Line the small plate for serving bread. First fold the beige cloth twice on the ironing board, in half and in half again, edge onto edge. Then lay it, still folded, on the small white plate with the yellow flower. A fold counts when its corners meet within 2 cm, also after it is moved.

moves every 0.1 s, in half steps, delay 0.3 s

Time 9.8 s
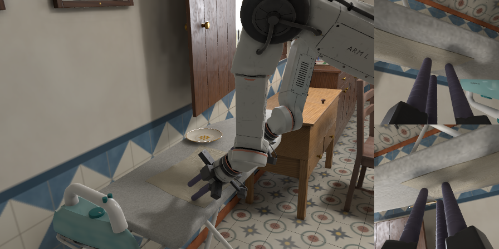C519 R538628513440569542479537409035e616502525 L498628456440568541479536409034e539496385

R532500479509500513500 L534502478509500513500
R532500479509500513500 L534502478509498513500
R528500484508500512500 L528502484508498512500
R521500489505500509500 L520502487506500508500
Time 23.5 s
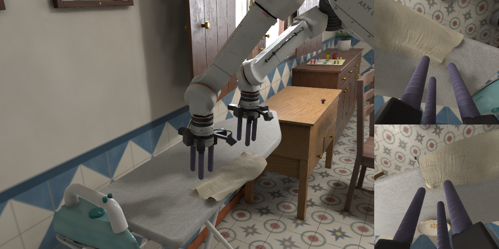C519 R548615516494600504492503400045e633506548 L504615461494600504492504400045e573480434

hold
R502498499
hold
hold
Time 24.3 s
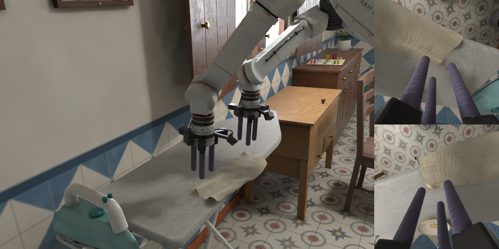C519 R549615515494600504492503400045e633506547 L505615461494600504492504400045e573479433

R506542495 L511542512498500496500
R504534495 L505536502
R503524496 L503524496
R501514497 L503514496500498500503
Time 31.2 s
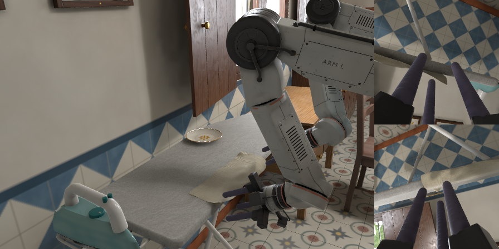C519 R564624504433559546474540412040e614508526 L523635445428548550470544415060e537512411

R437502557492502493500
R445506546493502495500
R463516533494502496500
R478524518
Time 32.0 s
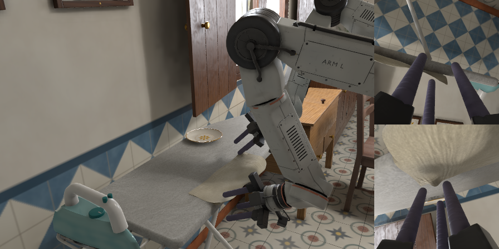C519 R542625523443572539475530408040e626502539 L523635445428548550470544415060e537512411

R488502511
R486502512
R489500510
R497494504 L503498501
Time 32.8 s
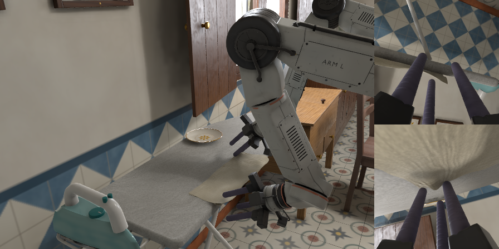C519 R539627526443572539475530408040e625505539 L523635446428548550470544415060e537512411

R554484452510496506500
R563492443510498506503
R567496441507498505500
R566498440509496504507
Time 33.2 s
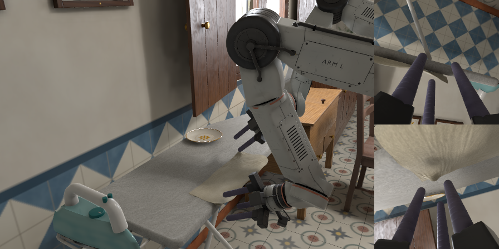C519 R544620521440569541476533409046e627500538 L523635446428548550470544415060e537512411

R559512445511498508500
R551532451511500512504
R534552465512500514500
R513562482512500514500e441588463
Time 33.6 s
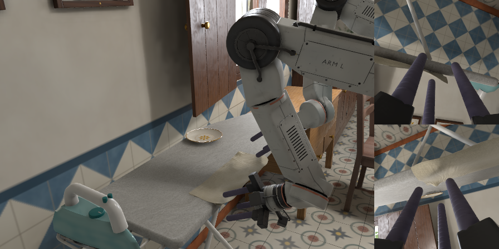C519 R558620508436563544477538411056e623498532 L523635446428548550470544415060e537512411

R500558496509500513500
R491544505506500512500e476574497
R494524505505500509500e491552509
R499508503e499524507
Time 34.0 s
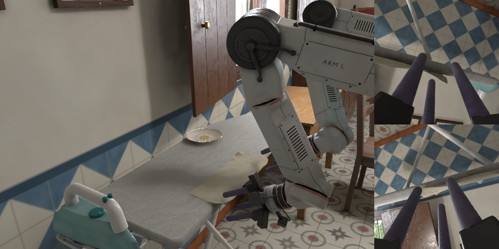C519 R564631501430553548473543414060e610512523 L523635445428548550470544415060e537512411

hold
hold
hold
hold
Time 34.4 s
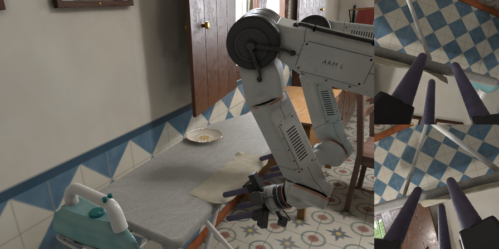C519 R562636502428548550470544415060e607523523 L523635446428548550470544415060e537512411

hold
R505498502
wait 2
R487488509 L489490510
R473478518500500500490 L474484520500500500490
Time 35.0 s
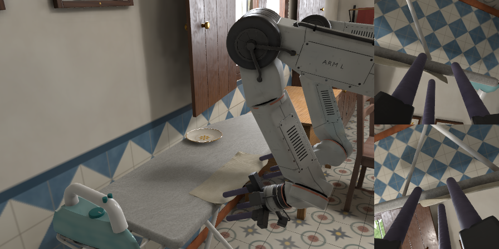C519 R562636502428548550470544415060e607523523 L523635445428548550470544415060e537512411

R472482521 L471486522
R478492518500500500468 L477492516500500500468
R489498510
R501496502500500500490 L501496502500500500485
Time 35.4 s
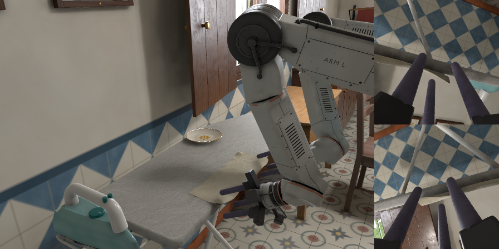C519 R559634504428548550470544415060e608520524 L520634448428548550470544415060e537510410

R505494497500500500490 L506496499
R505494497500500500490 L506492499500500500484
R504494500500500500490 L506494499500500500500
R504492500500500500490 L506496499
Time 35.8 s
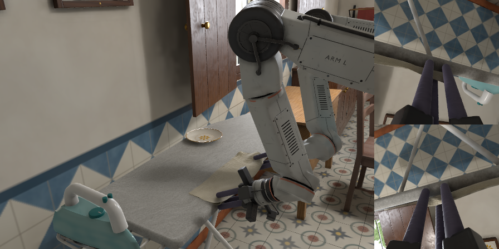C519 R556633507428548550470544415029e609518525 L517633449428548550471544415016e538508409

R503492501500500500491 L506498499
R503492501501500502490 L506496499
R502490499501500502491 L504492500
R504490498500500500495 L504490498
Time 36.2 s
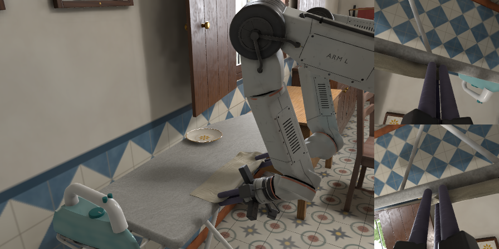C519 R557632506428548550471544415020e610517524 L517631449427547550471544415010e538507408

R504494500500500500495
R503498501500500500495
R503498501500500500495 L503498501
hold
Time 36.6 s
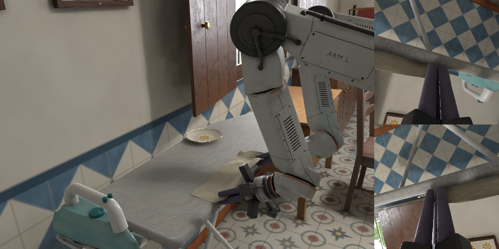C519 R557630506428548550470544415009e610516524 L518630449428548550471544415009e538505408

hold
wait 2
R499492503495500494500 L499490503495500496500
R496484505491500487500 L496482505491500487500
R494476505486500482500 L495476507487500480500
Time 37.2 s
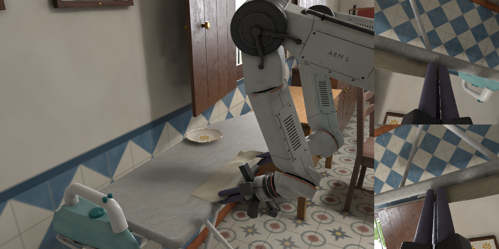C519 R557630506428548550471544415009e610516525 L518630449428548550471544415009e539505408

R492472506484500477500 L493472508484500477500
R490470507483500475500 L491470509483500475500e533430454
R488470508483500475500 L491470509483500475500e536438461
R488472508483500475500 L492472511483500475500e545440486
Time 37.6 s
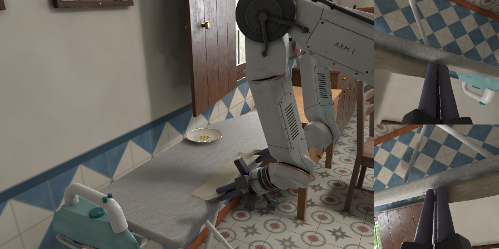C519 R555627507432557547474541413009e615509527 L516627450432557547474541413009e541496402

R488474508483500475500 L492474511483502475500
R488472508482500478500 L490472512483502475500
R488472508484500477500e526466498 L489474510483500475500
R489474510484500477500e516464483 L491474509484500477500
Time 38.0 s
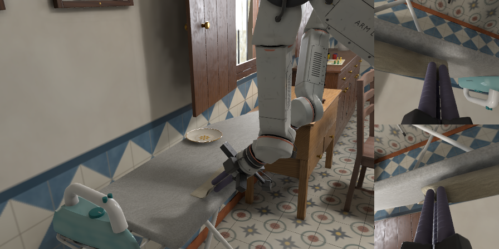C519 R553621509445574539481534408009e624497532 L514621452444574538481534408009e550482395

R488474508485500479500e512474487 L489474510485500479500
R484472508486500480500e511496508 L488472511485500479500
R483472511485500479500 L487472514485500479500
R484472513485500479500 L485470514485500479500e542508573
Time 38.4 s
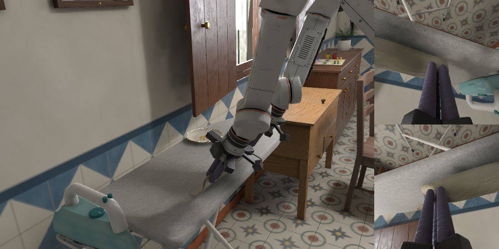C519 R549616511459587529486525404009e630489531 L511616455459586529486525404009e563471403

R484468513485500479500 L478468514485502479500e517514550
R480464510484502477500 L472466512484506477500e497520533
R482464505483510475500 L464466518484512477500e477530525
R484466499483516475500 L454466524483516480500
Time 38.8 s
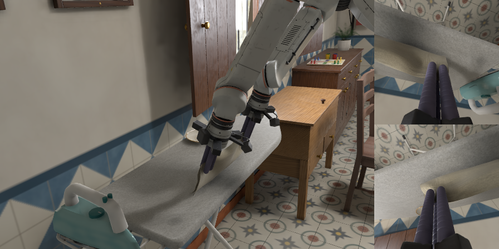C519 R545610513473595518489516402009e633489535 L507609458473595519490517402009e576469421

R489474492482522482500 L448474526486522485500
R498484487481526489500 L450482530491528491500
R504488482483530497500 L456488532496530497500
R509490478485532501500 L460490532501532502500
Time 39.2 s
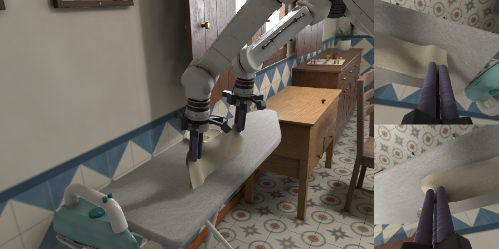C519 R541602515492599506484505401009e631495538 L499602462490599508484506401009e574474427

R511494474486534503500e509500509 L464492534503532505500
R510496470487534505500e509500509 L465494536505532506500
R505494470487532505500 L467496537506534508500
R504494469487532505500 L469496536506534508500
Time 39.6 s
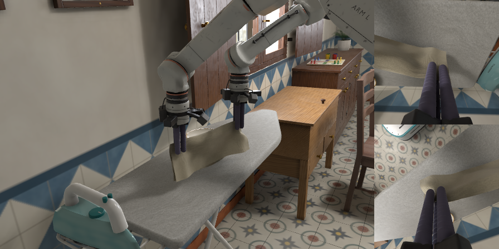C519 R541600511496600495463493407009e631495538 L488599470496600505462503407009e565482427

R503496467486532503500 L474496538505534509500
R502496465486532503500 L477494539505532509500
R501496463485532501500 L480494540505532509500
R500496464483532502500e499504503 L482494539505532509500
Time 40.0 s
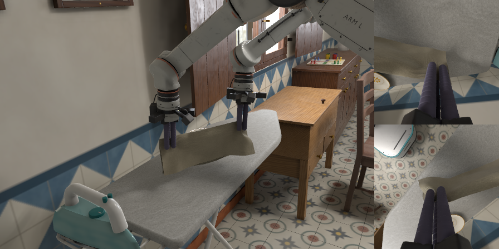C519 R542599505490599486441483421009e633493539 L480599478493599510440503420009e559487426

R495496464482532500500e497506504 L484496539505532511500
R493496463484532499500e494504496 L487496540505534511500
R492496462484532499500 L490496541504534512500
R489496461483532497500 L493496539504532512500
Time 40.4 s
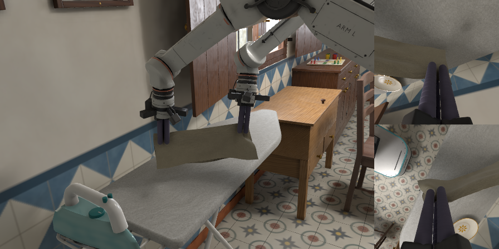C519 R541599497485596478424474441009e634491538 L475598487490598514422501438009e555492426

R487494462483530497500 L496494540504532512500
R484496461483530497500 L499496541504532512500
R481496463482530496500 L502496539504532512500
R479496464482530496500 L504496538502532513500
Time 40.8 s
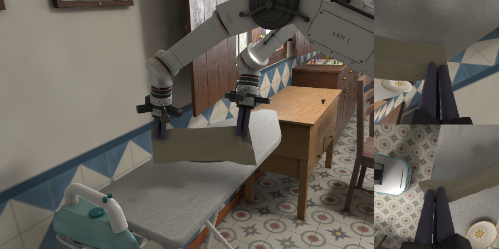C519 R539598489480593470411470465009e633490536 L472598496486597520409496460009e552496427

R476496463483532493500 L506496538502532513500
R474498466485532492500e476516488 L509496540502532513500
R483512480488524495500e478522496 L515510537500526513500
R496530500493518495500 L521532541499518512500
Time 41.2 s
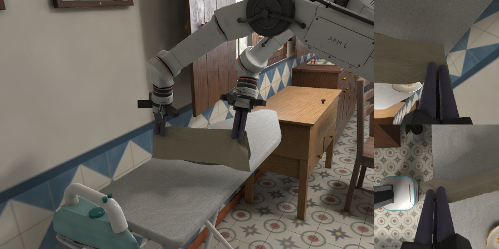C519 R534598480475590464405470490009e630490533 L471597505484595526402488484009e551499428

R515554526 L531554547496510509500
R531572547 L536570553491502509500
R543576557500500500500 L541578558487498509500
R546572560502500499500 L542572560485496510500
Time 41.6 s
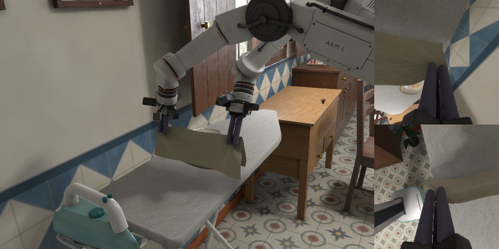C519 R530601476473588461404476512009e626492530 L474601514481594529402479503009e552502432

R542562552504500498500e510536537 L538560552484496513500
R537550542 L532548544487496514500
R529536530 L526534534489498510500
R520524521502500499500 L518524522492498506500
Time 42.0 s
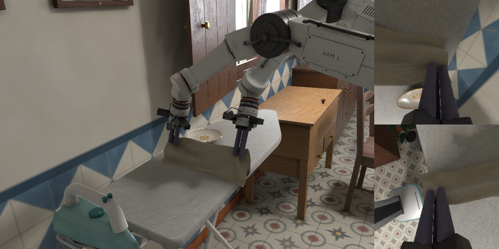C519 R538617488473588461404476513009e628499538 L481617526475595520404474505009e558515446

R510514511 L509512509
hold
R501498497502500499500
hold
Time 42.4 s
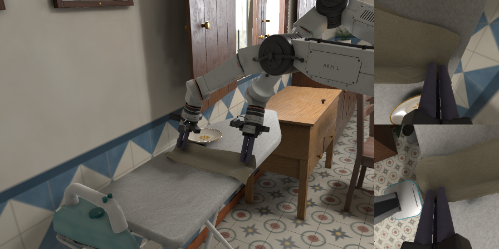C519 R544626496474589462404477512009e630504544 L487626535468594511406467506009e565529456

L503496496
hold
hold
R502498495
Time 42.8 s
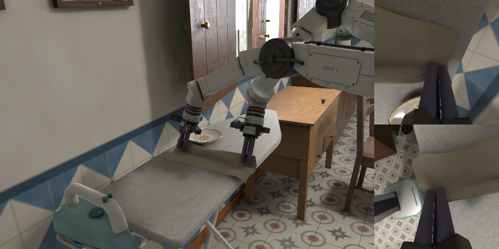C519 R544627496474589463403477512009e630504543 L487627535468594511406467506009e565530456

hold
hold
R501498497
hold
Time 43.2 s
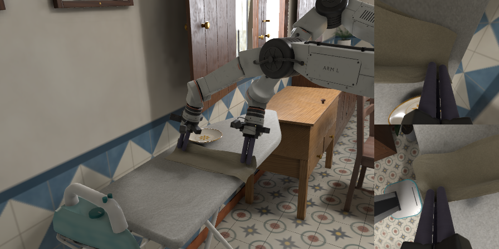C519 R544627496474589463403477512009e630504543 L487627536468594511406467506009e565530456

R502498499500500500516 L504498498500500500516
R505496504 L507496501
R508494507500500500531 L509494504500500500531
R508492507 L510490506
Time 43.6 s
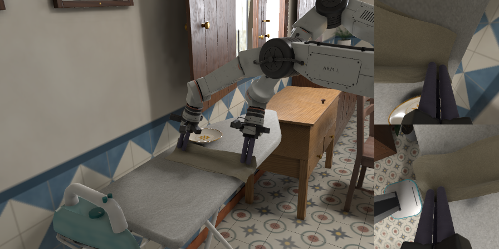C519 R544627496474589463403477512009e630503543 L487627536468594511406467506009e565530456

R508492507500500500505 L511490508500502500517
R509490509 L511490508
R511482512 L513480507
R512468514 L518458504e501482497
